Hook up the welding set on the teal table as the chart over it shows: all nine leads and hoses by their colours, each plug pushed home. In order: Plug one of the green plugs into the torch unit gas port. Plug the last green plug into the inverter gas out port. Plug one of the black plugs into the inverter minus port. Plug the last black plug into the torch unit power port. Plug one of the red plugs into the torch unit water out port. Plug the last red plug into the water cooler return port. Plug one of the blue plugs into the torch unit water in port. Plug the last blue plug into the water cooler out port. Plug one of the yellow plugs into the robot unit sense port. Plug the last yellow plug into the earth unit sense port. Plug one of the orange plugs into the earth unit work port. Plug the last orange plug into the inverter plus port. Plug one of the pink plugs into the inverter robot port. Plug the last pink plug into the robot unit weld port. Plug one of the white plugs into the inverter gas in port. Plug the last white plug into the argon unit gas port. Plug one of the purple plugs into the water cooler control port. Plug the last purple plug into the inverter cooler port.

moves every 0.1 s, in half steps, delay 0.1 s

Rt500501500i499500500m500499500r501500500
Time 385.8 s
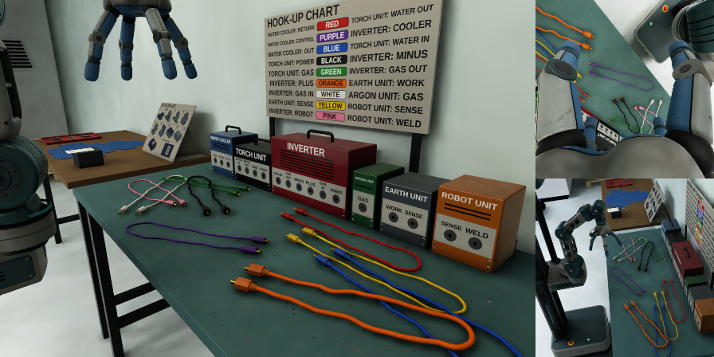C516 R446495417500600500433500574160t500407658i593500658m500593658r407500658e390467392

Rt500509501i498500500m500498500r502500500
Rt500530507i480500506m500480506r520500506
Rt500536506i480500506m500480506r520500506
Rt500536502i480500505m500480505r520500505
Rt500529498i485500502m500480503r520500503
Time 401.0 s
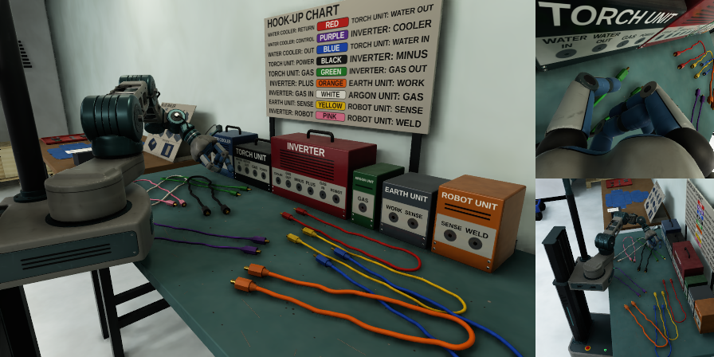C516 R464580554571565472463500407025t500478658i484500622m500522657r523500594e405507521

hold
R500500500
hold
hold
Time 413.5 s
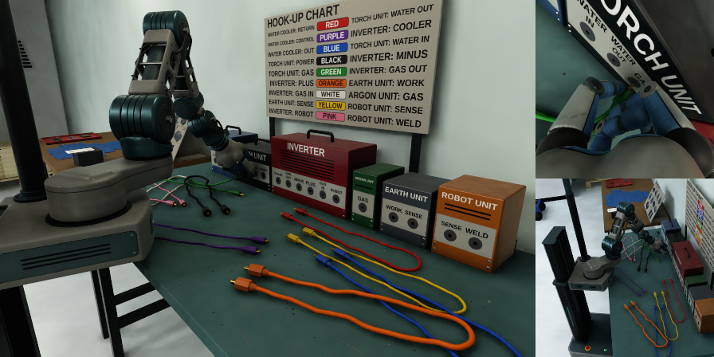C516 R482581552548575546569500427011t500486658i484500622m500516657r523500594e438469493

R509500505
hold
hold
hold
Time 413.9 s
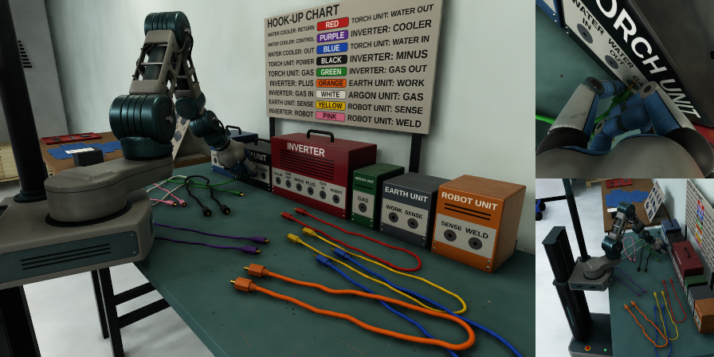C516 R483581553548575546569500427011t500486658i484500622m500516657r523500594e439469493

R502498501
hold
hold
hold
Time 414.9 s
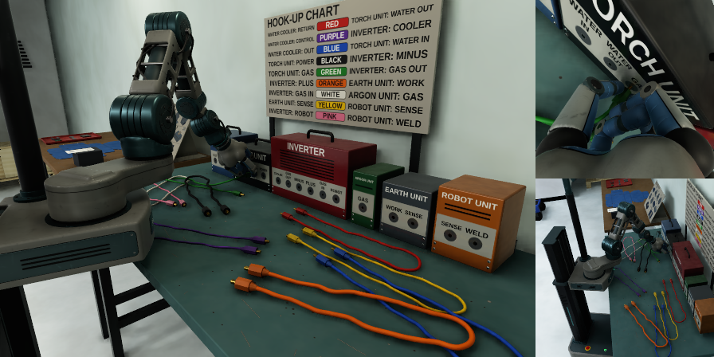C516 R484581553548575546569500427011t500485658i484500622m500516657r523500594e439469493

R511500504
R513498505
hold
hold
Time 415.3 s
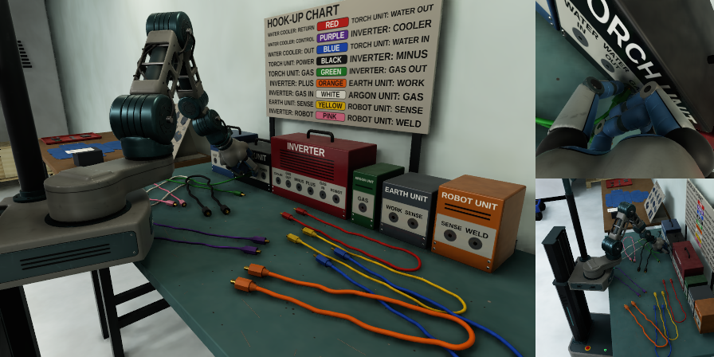C516 R485581554548575546569500428011t500485658i484500622m500515657r523500594e440470493

Rt500502499
Rt500503498
Rt500504496
Rt500509494
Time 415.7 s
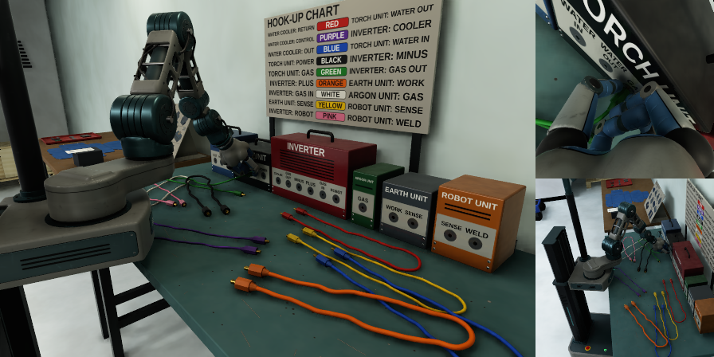C516 R486581554548575546569500427012t500482659i484500622m500513656r523500594e440470493

R506498506500500500500t500512493
Rt500516493
hold
hold
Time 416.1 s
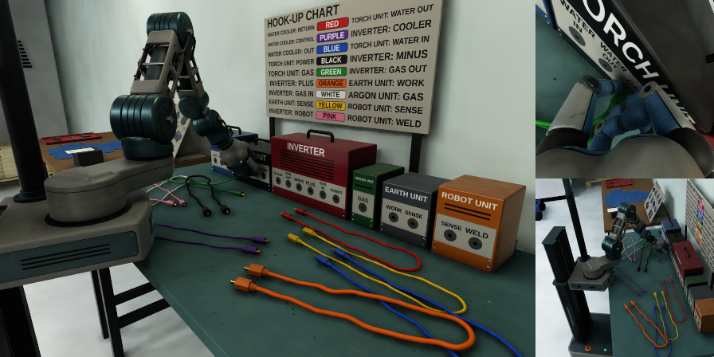C516 R485581554548575546569500427011t500484658i484500622m500513656r523500594e440470493

hold
Rt500505499
Rt500492500i501500500m500505500
Rt500493498i501500500
Rt500493498i500500499m500505500
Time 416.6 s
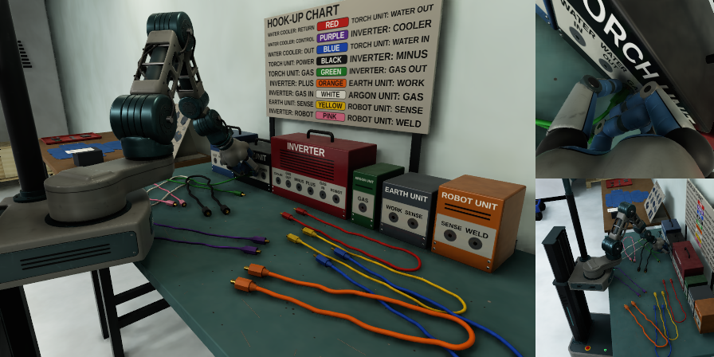C516 R486581554548575546569500427016t500480658i484500623m500515655r523500595e440470493

Ri500500499m500505499
Rt500500501m500505499
Rm500505499
Rt500502501m500507501
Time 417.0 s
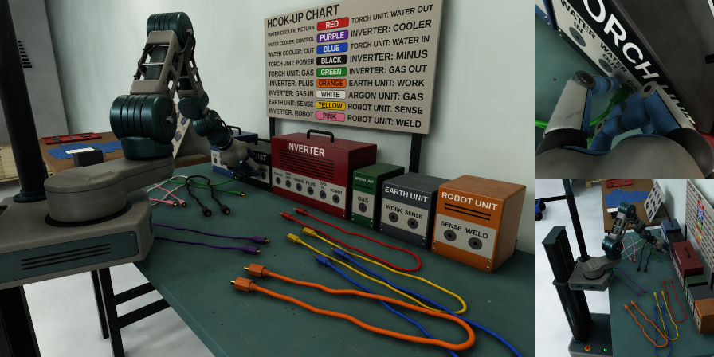C516 R486581554548574546569500428025t500476658i484500624m500519654r523500595e440470493

Rm500504502
hold
Rm500499502
Rm500497501
Rm500496501
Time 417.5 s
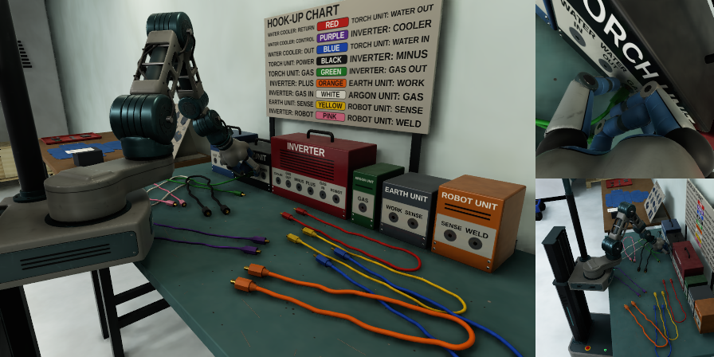C516 R486581554549575546569500427025t500477658i485500624m500521655r523500595e440470493

Rm500497501
Rm500500501
hold
R499498502
R494494499499502502500
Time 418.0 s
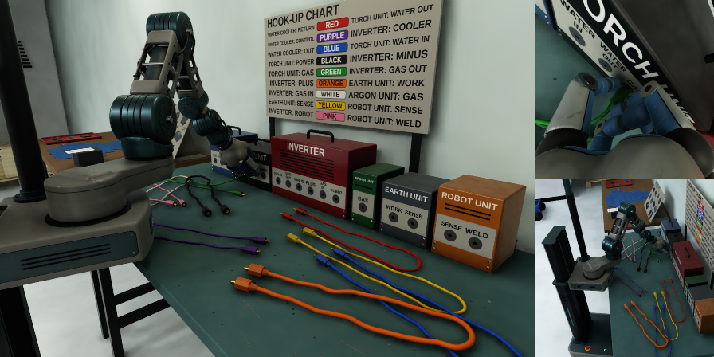C516 R486581554549575546569500427022t500477658i485500624m500518656r523500595e440470493

R485496494498506503500m500504500
R480500491497508505500
R480504491494508506500m500502501
R484506491495506504500
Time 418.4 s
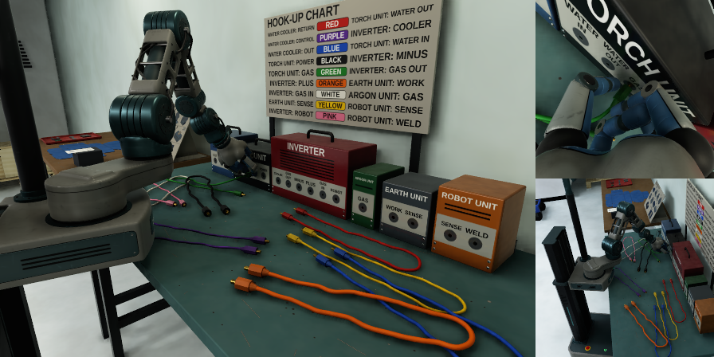C516 R483580553549576543566500425025t500477658i486500624m500521656r524500595e438469493

Rt500501499
hold
hold
R496500495
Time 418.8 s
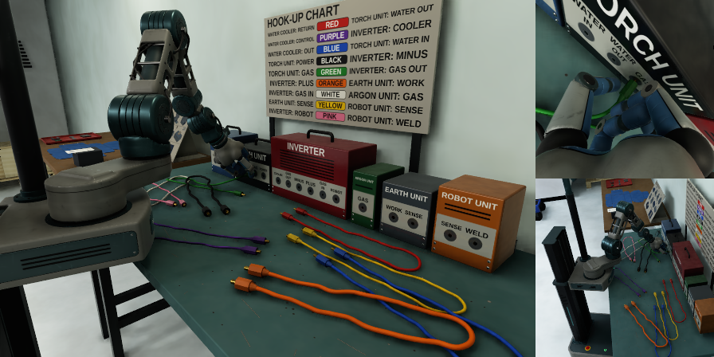C516 R481581551548577541564500423025t500478657i486500624m500522657r524500595e436468493

R492502493
R490506492503502495500
R491508495507502492500
R492506498506500494500
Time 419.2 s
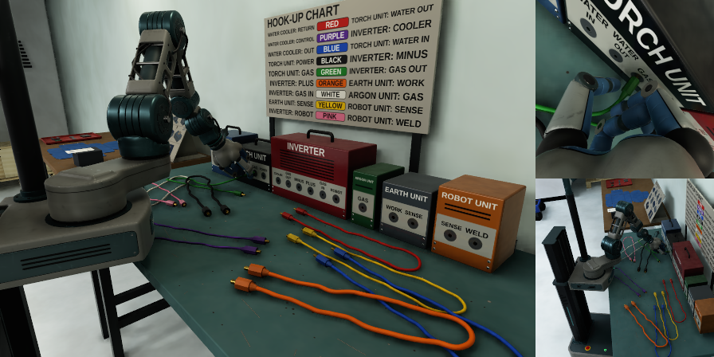C516 R479582550551575542563500423025t500478657i486500624m500522657r524500595e434469495

R497502496
hold
R500500500
hold
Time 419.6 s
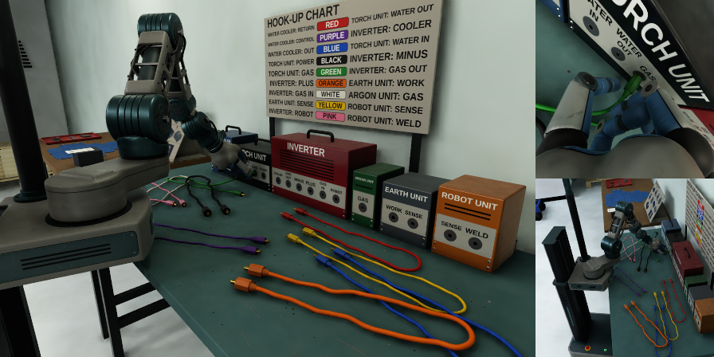C516 R479582550552574543564500423025t500478657i486500624m500522657r524500595e433470495

R500500500
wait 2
Rt500507501m500493499
hold
Rt500508501m500493499
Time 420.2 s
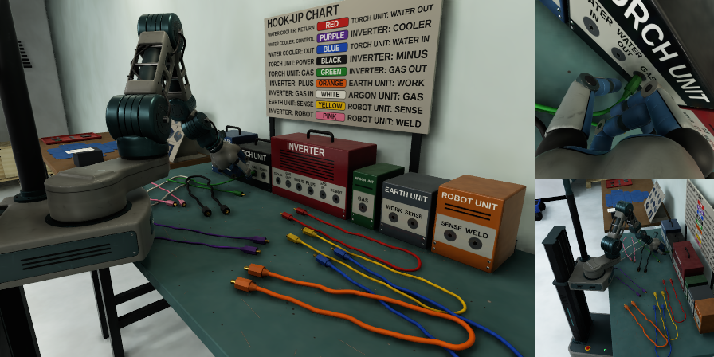C516 R479582550552574543564500423018t500481658i486500624m500519657r524500595e433470495

Rt500507499m500492498
Rm500491497
Rt500506499m500491497
Rt500508498
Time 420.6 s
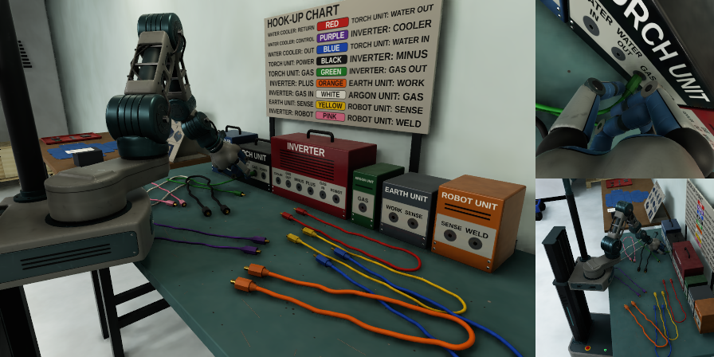C516 R479582550552574543564500423007t500488658i486500624m500514656r524500595e433470495

Rt500510497
Rt500511495
Rt500511493
Rt500510493
hold
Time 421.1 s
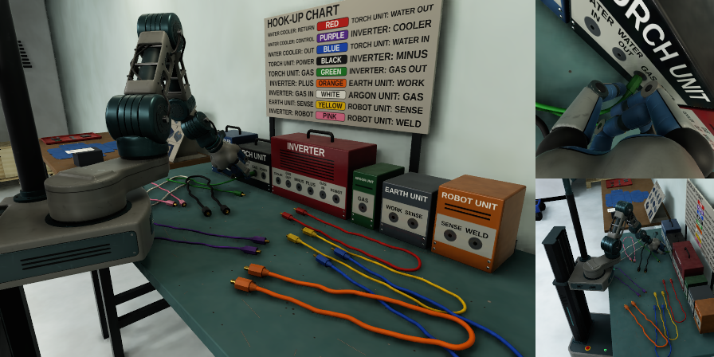C516 R479582550551574543564500423005t500491658i486500624m500515657r524500595e433470495

hold
R504498500
R508498502
R511498504
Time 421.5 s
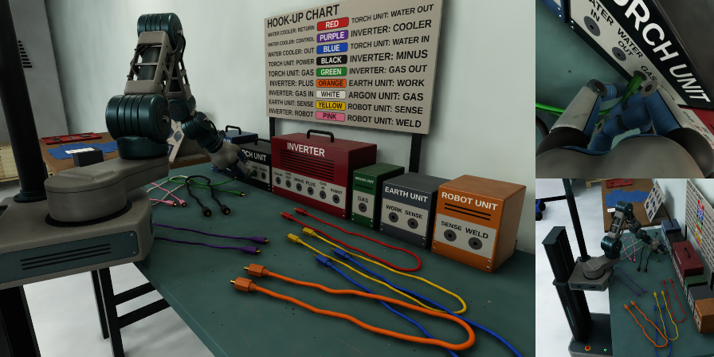C516 R479582550551574543564500423005t500491657i486500624m500515657r524500595e433470495

R513498505
R518496505t500499501
R519496506t500497502
R520496509
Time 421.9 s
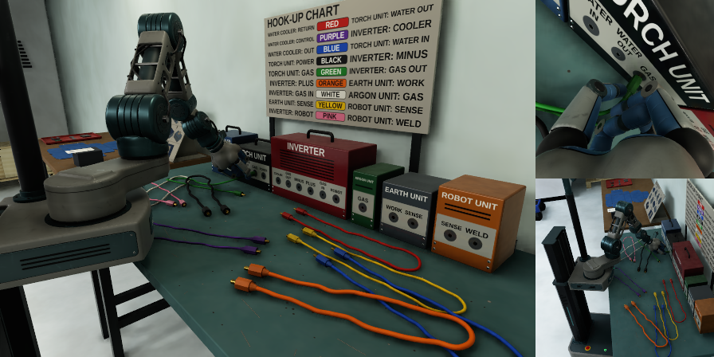C516 R479582550551575542564500423005t500490658i486500624m500514657r524500595e434469495

R522496510
R519498506501502498500t500504498
Rt500508496
hold
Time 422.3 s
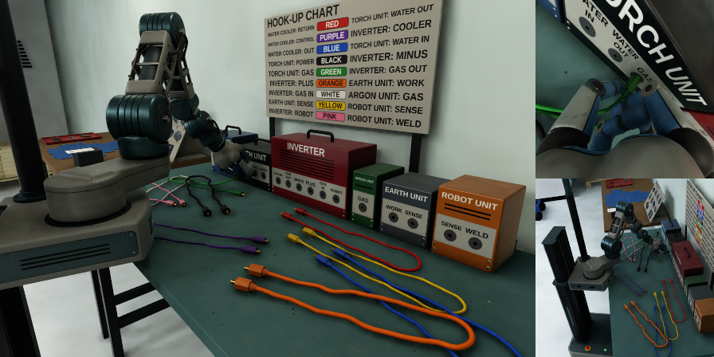C516 R481582550551575542564500423006t500487659i486500624m500512656r524500595e435470495

hold
R505500503
R496500500
R494500499
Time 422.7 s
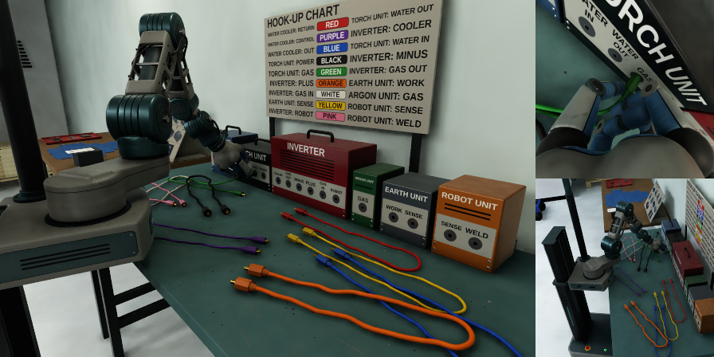C516 R480582550551575542564500423006t500488659i486500624m500513656r524500595e434470495

Rt500503499
Rt500505498
R500500500t500507497
Rt500509496
R498500499t500492499m500505500
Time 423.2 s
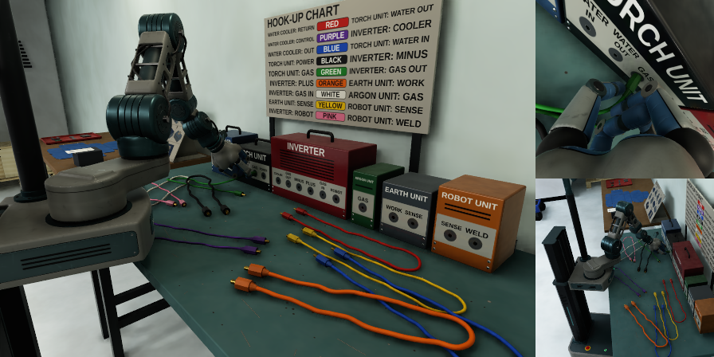C516 R480582550552574542563500423005t500489658i486500624m500513657r524500595e434470495

R500500500t500492499m500505500
Rm500505500
Rt500490500m500505500
Rt500494501m500505501
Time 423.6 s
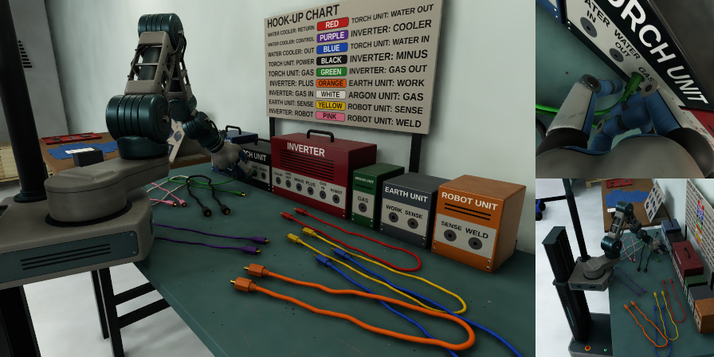C516 R480582550552574542563500423017t500482657i486500624m500517657r524500595e433470495

Rt500497501
Rt500501500
hold
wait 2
R487482490
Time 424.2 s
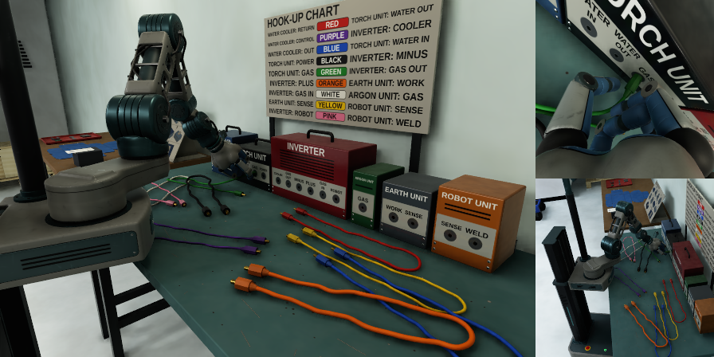C516 R480582550552574542563500423026t500477658i486500624m500522658r524500595e433470495

R474464481500502500500
R463458480500512500500
R461466483500526500500
R463478489501536498500
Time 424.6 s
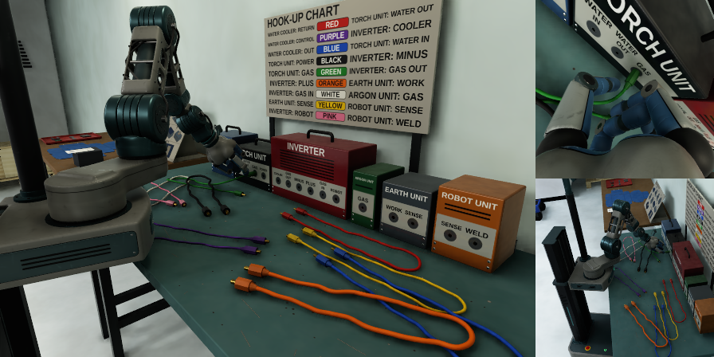C516 R475576547553574541561500421026t500477658i486500624m500522658r524500595e429466491

R466486491501542498500
R469492494501546498500
R468498496498550499500
R470502497498554499500
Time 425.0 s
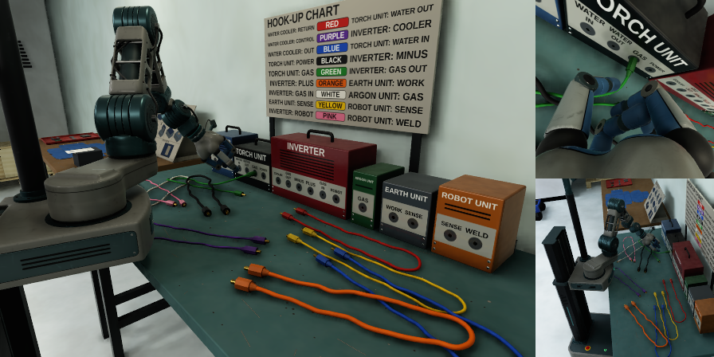C516 R468573544564574522532501405026t500477658i486500624m500522658r524500595e415467496

R473506499499556497500
R477510501499554497500
R478512502499552497500
R481512501499550497500
